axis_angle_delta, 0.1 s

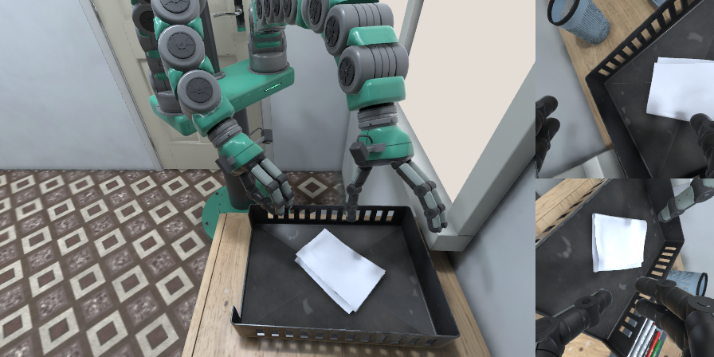R 704 -364 936, 71 7 -70, 69 6 72, 21, tips 0 -21 145, 12 18 147, -12 18 146. L 869 -263 956, 52 -34 -79, -85 -13 -50, 126, tips 0 72 146, 12 -71 146, -12 -71 147. Camera 963 -591 1326, -57 46 -68, 68 73 -7

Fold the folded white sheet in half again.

right position: -1.7 0.0 2.4; rotation: -0.06 0.95 -0.31 2.4; gripper: 3.9; thumb: 0.0 -1.1 0.0; index: 0.0 1.2 0.0; middle: 0.0 1.3 0.0
left position: -2.0 1.5 1.2; rotation: 0.56 0.83 0.00 2.3; gripper: 12.6; thumb: 0.0 0.0 0.0; index: 0.0 0.0 0.0; middle: 0.0 0.0 0.0
